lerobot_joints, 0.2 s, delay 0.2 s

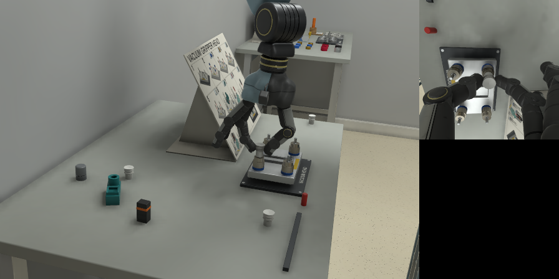R joints 9 87 28 132 37 -49 -42, 347 156 94, 6 1 -100, 99 12 6, 17, tips 0 -21 175, 30 95 176, 0 19 178, -30 95 176. Torso joints 908. Base. Camera 49 1141 488, 37 -86 -35, -91 -41 5
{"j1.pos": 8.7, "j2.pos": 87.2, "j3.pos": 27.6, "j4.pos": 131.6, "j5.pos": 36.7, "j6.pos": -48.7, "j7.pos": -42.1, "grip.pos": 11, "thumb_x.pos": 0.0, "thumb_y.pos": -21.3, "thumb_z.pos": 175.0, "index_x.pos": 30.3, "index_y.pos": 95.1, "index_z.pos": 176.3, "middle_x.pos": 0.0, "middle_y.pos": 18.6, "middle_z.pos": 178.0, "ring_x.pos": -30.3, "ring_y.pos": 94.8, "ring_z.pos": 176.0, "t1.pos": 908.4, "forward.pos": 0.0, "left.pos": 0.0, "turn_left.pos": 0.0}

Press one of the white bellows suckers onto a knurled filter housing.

{"j1.pos": 8.7, "j2.pos": 86.4, "j3.pos": 27.8, "j4.pos": 132.3, "j5.pos": 37.0, "j6.pos": -48.6, "j7.pos": -42.0, "grip.pos": 16, "thumb_x.pos": 0.0, "thumb_y.pos": -26.5, "thumb_z.pos": 174.9, "index_x.pos": 30.3, "index_y.pos": 95.5, "index_z.pos": 176.3, "middle_x.pos": 0.0, "middle_y.pos": 23.0, "middle_z.pos": 177.9, "ring_x.pos": -30.3, "ring_y.pos": 94.6, "ring_z.pos": 176.1, "t1.pos": 908.6, "forward.pos": 0.0, "left.pos": 0.0, "turn_left.pos": 0.0}
